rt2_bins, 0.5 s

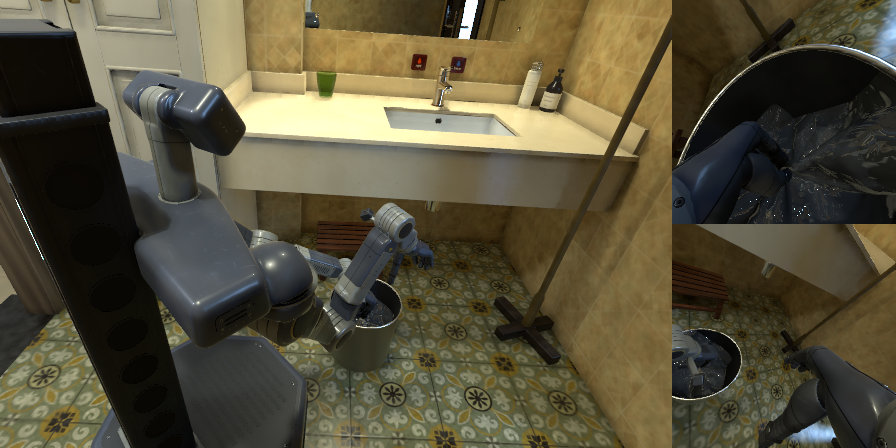R 513 -186 551, 0 0 -100, 100 0 0, 96, tips 15 -12 123, 21 106 124, 4 106 125, -13 107 122, -28 104 102. L 599 1 165, -16 7 -98, -91 39 18, 0, tips 10 -39 124, 17 -51 126, 4 -53 125, -13 -46 121, -28 -49 109. Camera -177 -577 1174, 61 58 -54, 72 -69 6

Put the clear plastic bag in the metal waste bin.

0 128 128 94 128 128 128 0 128 128 128 128 128 128 128 128 128 128 128 128 128 128 128 128 128 93 128 128 128 255 128 128 128 128 128 128 128 128 128 128 128 128 128 128 128
